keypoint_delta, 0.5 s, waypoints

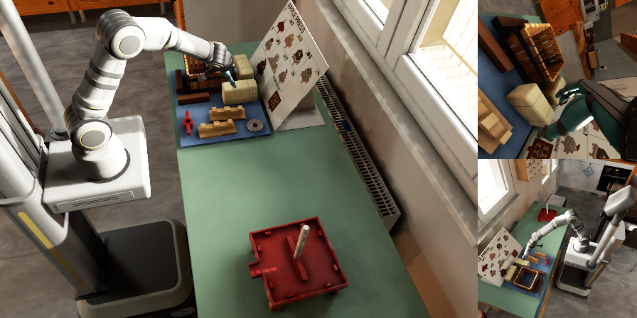R -13 837 1035, 40 92 6, -11 -1 99, 64, tips 13 1 104, 18 78 106, 3 78 105. Base. Camera 987, 1 78 63, 100 -1 0

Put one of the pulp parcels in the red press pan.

R505518531513497503498499510t500499500i500500500m500500500 B500500500
